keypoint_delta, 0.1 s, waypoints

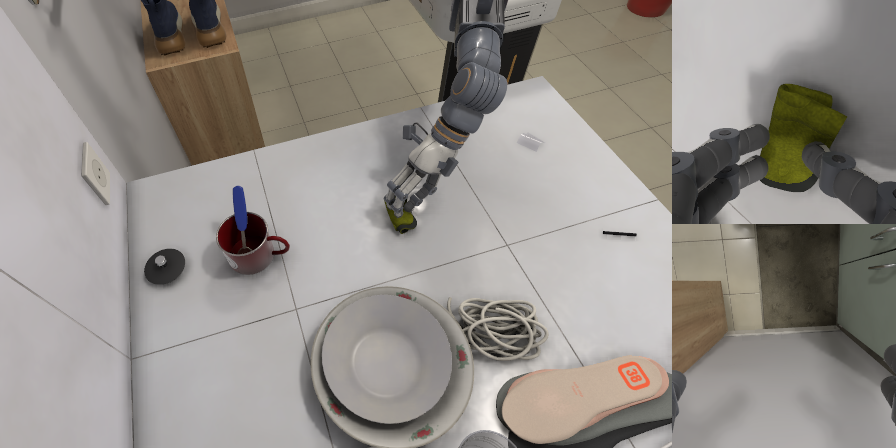R -361 439 959, 0 100 0, 29 0 -96, 126, tips 0 -75 146, 12 74 147, -12 74 147. L 87 664 494, -45 84 -29, 71 54 45, 22, tips 0 21 146, 12 -18 147, -12 -18 146. Camera 696, -5 82 57, 100 6 0

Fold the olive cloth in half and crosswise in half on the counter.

R500500499500501501500501501 L493500510510498480525502473t500501500i500500500m500500500
